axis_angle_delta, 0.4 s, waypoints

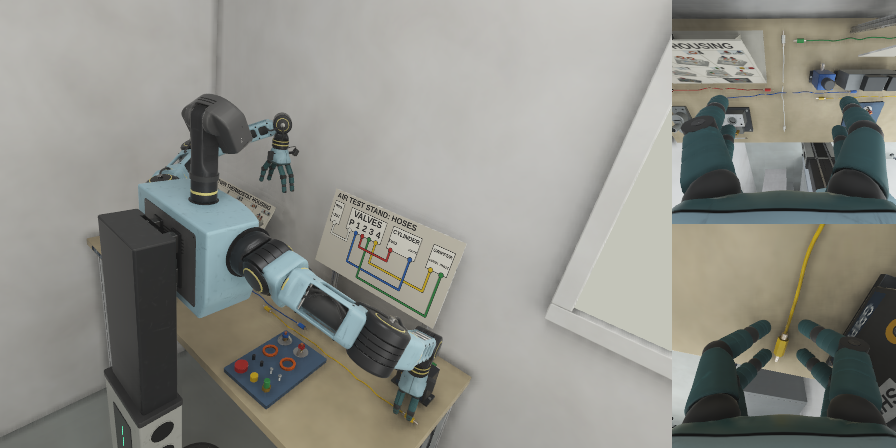R 369 -497 31, 0 0 -100, 96 30 0, 27, tips 19 -21 131, 19 22 131, -19 23 131, -19 -22 131. L 504 262 406, 0 0 -100, 0 -100 0, 112, tips 19 66 131, 19 -66 131, -19 -66 131, -19 66 131. Base. Camera -400 -766 856, 72 57 -39, 66 -73 15

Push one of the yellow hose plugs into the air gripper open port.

right position: 0.0 -0.1 0.0; rotation: -0.26 -0.41 -0.87 0.2; gripper: 2.7; thumb: 0.0 0.0 0.0; index: 0.0 0.0 0.0; middle: 0.0 0.0 0.0; ring: 0.0 0.0 0.0
left position: 0.0 0.0 0.0; rotation: -0.81 -0.58 0.07 0.1
base: 0.0 0.0 0.0
